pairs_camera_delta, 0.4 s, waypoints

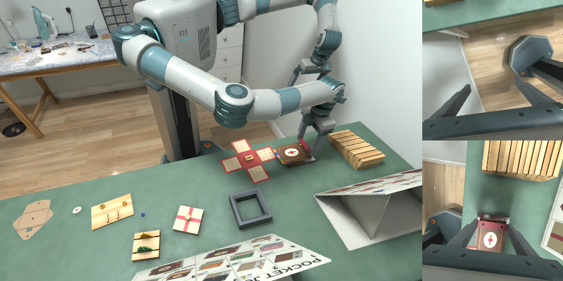R 387 16 868, 4 69 72, 24 69 -68, 84. L 437 -247 1041, -7 54 84, -98 12 -16, 128. Base. Camera 707, -4 -69 -72

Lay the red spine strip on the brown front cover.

R: position x=-1 y=+0 z=+0 grip=-6 | L: position x=+0 y=+0 z=+0 rotation rx=+0.1 ry=+0.0 rz=+0.0 | base forward=+0 left=+0 turn_left=+0.0
